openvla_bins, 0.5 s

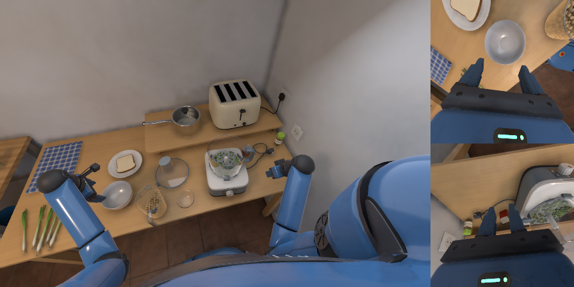R 270 141 809, -17 29 94, -94 23 -24, 29. L -511 206 728, -6 40 91, 69 68 -25, 77. Base. Camera 915, 0 -61 -79

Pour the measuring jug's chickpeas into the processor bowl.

79 148 120 148 71 103 79 128 128 128 128 128 128 208 128 128 128
